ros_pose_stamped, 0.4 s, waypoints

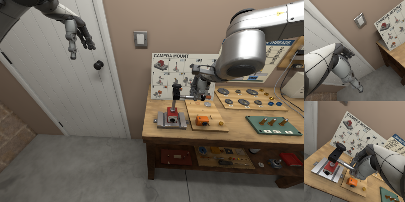R 523 -154 200, 4 7 -100, 100 -4 3, 8, tips 17 39 133, 26 63 135, 6 63 135, -11 47 60. L 586 292 354, 0 0 -100, -100 0 0, 104, tips 9 10 133, 25 -112 135, 7 -113 135, -11 -113 131. Base. Camera 140 5 484, 77 4 -64, 5 -100 0
right_pose: {position: {x: 0.5225, y: -0.1536, z: 0.1997}, orientation: {x: -0.721, y: -0.692, z: -0.035, w: 0.012}}
right_gripper: {position: 0.0083}
right_thumb: {thumb_x: 0.0166, thumb_y: 0.0385, thumb_z: 0.1334}
right_index: {index_x: 0.0261, index_y: 0.0627, index_z: 0.1354}
right_middle: {middle_x: 0.0062, middle_y: 0.0632, middle_z: 0.1349}
right_ring: {ring_x: -0.0109, ring_y: 0.0470, ring_z: 0.0602}
left_pose: {position: {x: 0.5858, y: 0.2920, z: 0.3537}, orientation: {x: 0.707, y: -0.707, z: -0.001, w: 0.001}}
left_gripper: {position: 0.1037}
left_thumb: {thumb_x: 0.0088, thumb_y: 0.0099, thumb_z: 0.1331}
left_index: {index_x: 0.0249, index_y: -0.1125, index_z: 0.1348}
left_middle: {middle_x: 0.0065, middle_y: -0.1126, middle_z: 0.1353}
left_ring: {ring_x: -0.0114, ring_y: -0.1132, ring_z: 0.1313}
base: {forward: 0.0000, left: 0.0000, turn_left: 0.000}

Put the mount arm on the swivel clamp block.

right_pose: {position: {x: 0.5233, y: -0.1424, z: 0.1999}, orientation: {x: -0.721, y: -0.692, z: -0.036, w: 0.012}}
right_gripper: {position: 0.0000}
right_thumb: {thumb_x: 0.0166, thumb_y: 0.0625, thumb_z: 0.1234}
right_index: {index_x: 0.0228, index_y: 0.0488, index_z: 0.1302}
right_middle: {middle_x: 0.0057, middle_y: 0.0522, middle_z: 0.1297}
left_pose: {position: {x: 0.5859, y: 0.2920, z: 0.3536}, orientation: {x: 0.707, y: -0.707, z: 0.000, w: 0.001}}
